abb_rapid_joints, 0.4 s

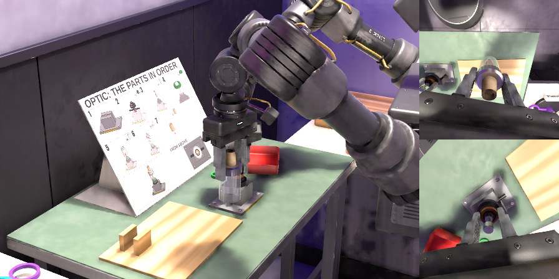R joints 126 -12 -119 88 -53 37 -138, 480 61 85, 0 0 -100, 48 87 0, 32. L joints 146 39 -121 123 -74 39 148, 412 285 198, 0 0 -100, 33 94 0, 46. Torso joints 641. Camera -15 1377 755, 37 -85 -39, -92 -40 0
T_ROB_R: MoveAbsJ [126.3,-12.2,-119.4,88.0,-53.1,36.8,-138.0], vmax, fine, tool0;
T_ROB_R: g_MoveTo 32.0;
T_ROB_L: MoveAbsJ [146.4,39.5,-120.6,123.4,-74.2,39.3,148.3], vmax, fine, tool0;
T_ROB_L: g_MoveTo 45.9;
Set_torso [641.2];

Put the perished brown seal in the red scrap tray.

T_ROB_R: MoveAbsJ [129.2,-12.0,-118.5,86.9,-54.1,40.3,-139.0], vmax, fine, tool0;
T_ROB_R: g_MoveTo 24.0;
T_ROB_L: MoveAbsJ [146.5,39.5,-120.6,123.5,-74.2,39.4,148.4], vmax, fine, tool0;
T_ROB_L: g_MoveTo 36.3;
